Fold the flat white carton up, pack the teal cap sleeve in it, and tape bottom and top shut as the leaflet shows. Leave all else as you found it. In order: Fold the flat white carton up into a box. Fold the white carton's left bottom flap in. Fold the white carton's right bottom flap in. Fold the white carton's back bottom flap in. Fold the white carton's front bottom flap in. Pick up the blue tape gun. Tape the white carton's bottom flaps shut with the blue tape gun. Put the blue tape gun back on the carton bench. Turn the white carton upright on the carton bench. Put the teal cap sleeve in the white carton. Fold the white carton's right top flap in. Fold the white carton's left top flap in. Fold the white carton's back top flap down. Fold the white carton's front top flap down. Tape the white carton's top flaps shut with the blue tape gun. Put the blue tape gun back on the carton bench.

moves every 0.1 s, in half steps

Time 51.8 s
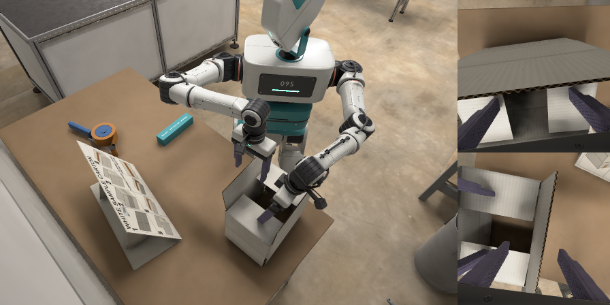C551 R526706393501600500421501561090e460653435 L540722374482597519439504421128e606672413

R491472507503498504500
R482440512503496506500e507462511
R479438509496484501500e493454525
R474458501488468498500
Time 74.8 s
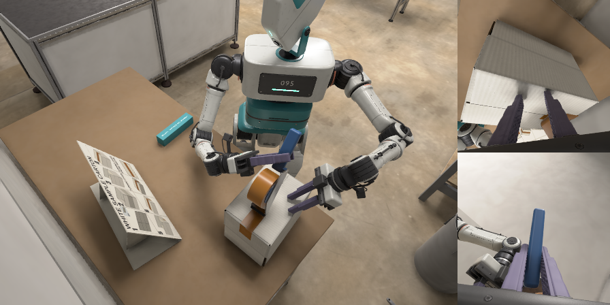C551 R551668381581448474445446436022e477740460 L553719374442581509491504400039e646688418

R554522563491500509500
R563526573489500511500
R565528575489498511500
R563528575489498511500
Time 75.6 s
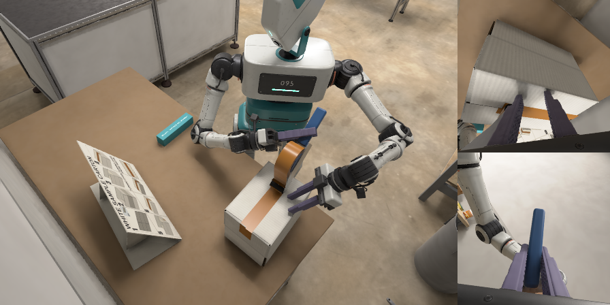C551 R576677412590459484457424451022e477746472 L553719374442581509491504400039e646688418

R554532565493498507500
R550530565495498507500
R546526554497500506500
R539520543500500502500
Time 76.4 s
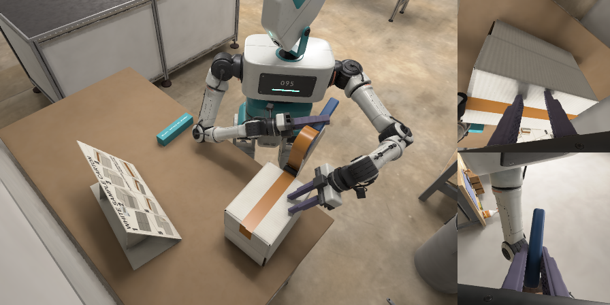C551 R594686435594467490466414461022e478748477 L553719374442581509491504400039e646688418

R495514491
R490516487
R490518485
R492518487 L500524500
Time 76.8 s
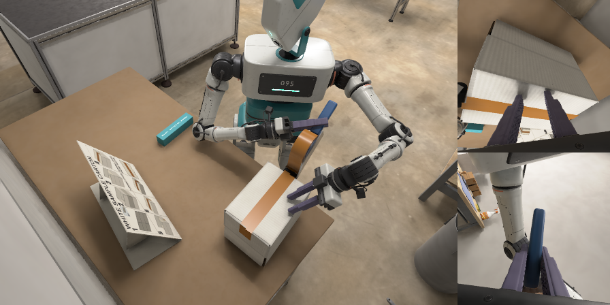C551 R593689434593465489464417458022e478749481 L552719374442581508491504400039e646688418

R493516489493502505500
R493512489
hold
R495504491
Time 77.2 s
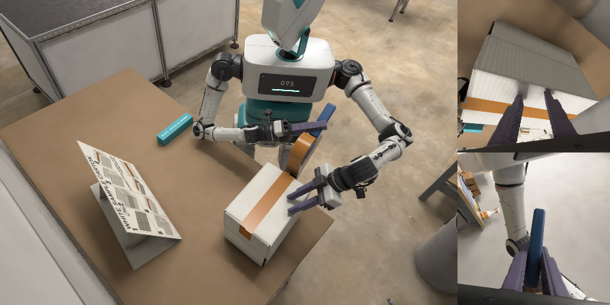C551 R593691434593465489463417457022e478749483 L552719374441581508491504400039e646688418

hold
hold
R497510494
R497520496
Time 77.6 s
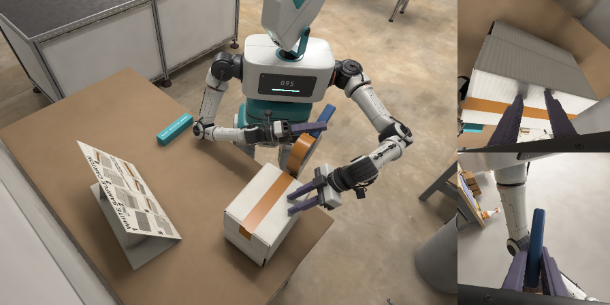C551 R593692434593465489464417457022e478749483 L552719374441581508491504400039e646688418

R497524496
R495520491494502503500
R488500480502500498500
R480478469511500491500
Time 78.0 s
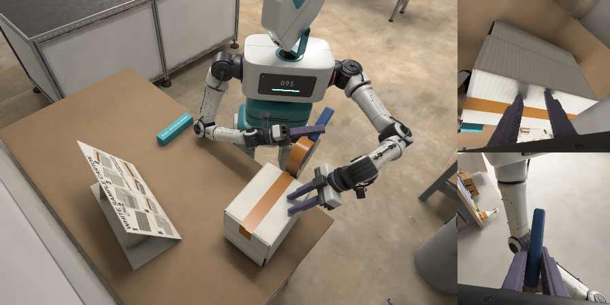C551 R592694432592462487461421453022e479750487 L552719374441581508491504400039e646688418

R474466466514502488500
R472466466514502488500
R474468466514502488500
R476472467511502489500
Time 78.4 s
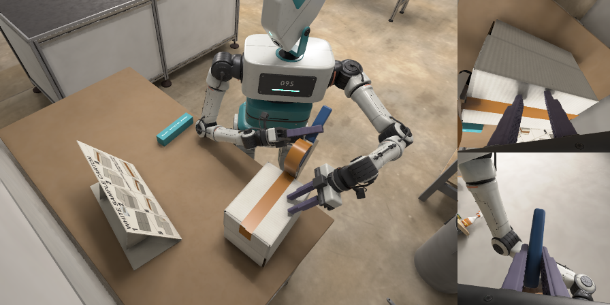C551 R587687426587454480452434443022e481751487 L552719374441581508491504400039e646688418

R476476469511500489500
R475480471511500491500
R486486482505500495500
R501492496500502500500
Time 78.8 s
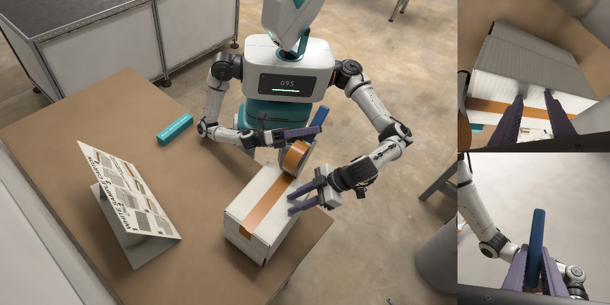C551 R584683422583449475447443437022e482751488 L552719374441581508491504400039e646688418

R513492512
R517490522e491498491
R512494516e495500495
R506498503e499500496
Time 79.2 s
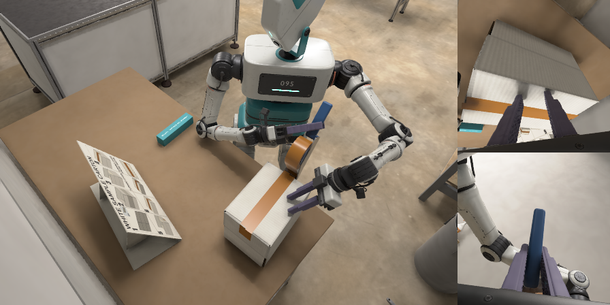C551 R586682425583450475447442438022e481751487 L552719374441581508491504400039e646688418

Re499500496
hold
R498494500498498502500 L504522501501500496461
R489462507500484500500 L511506491502500500500e508496503
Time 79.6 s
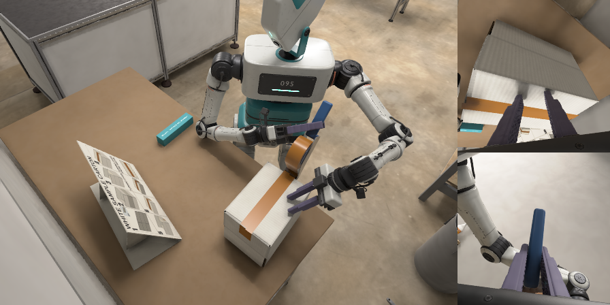C551 R586681426584450477448443436022e481751486 L552719373441580508491504400039e646688418

R476428511502472498500 L519488480501498508500
R465414508502470500500 L531484462501496522500
R453412504504472502500 L541492451502494534500
R441412501506478513500e418424415 L541516449501492536500
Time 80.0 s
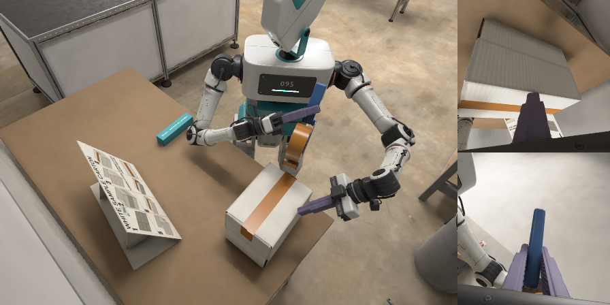C551 R578664428587451493463445425022e472743467 L559716366429570508493504400000e651691420

R429416503509484521500e390394426 L532538454500492534500
R417420506510490532500 L518558466500494530500
R413428503511496538500 L509572479499496524500
R411440487516506534500 L502578486499496522500
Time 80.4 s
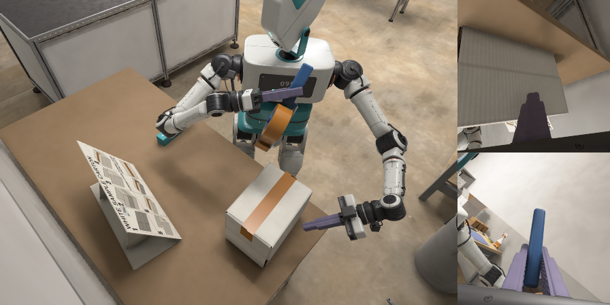C551 R558646428597476496483447417022e446715456 L564730358414550504497503400000e652703425

R409454468523514529500 L502574488499496520500
R408476444527526526500 L501546492
R407498426531538522500
R406510417534544518500
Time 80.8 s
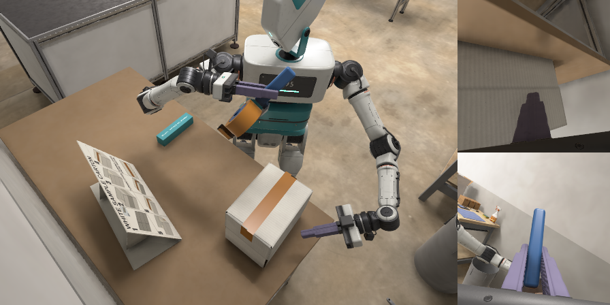C551 R537643416596498471472464411022e430694466 L564737356410544503498503400000e649710427

R404518417536548517500 L500500502
R395524424536548515500
R384526433539548513500
R376526444539548513500
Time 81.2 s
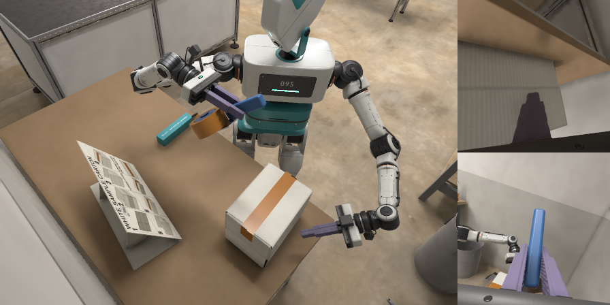C551 R513647400579521442444486419022e423681480 L564737356410544503498503400000e650710427

R373524454541548511500
R373524470541548509500
R373522488543546510500
R372516510543544508500
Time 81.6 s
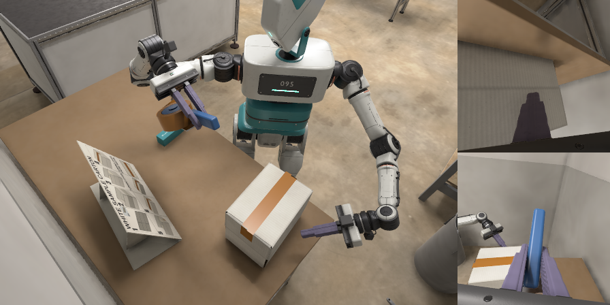C551 R489651395556542429421502438022e422676484 L564737356410544503498503400000e650710427

R372510526544544506500
R376512539536544503500
R383518546524542501500
R388528554512542498500
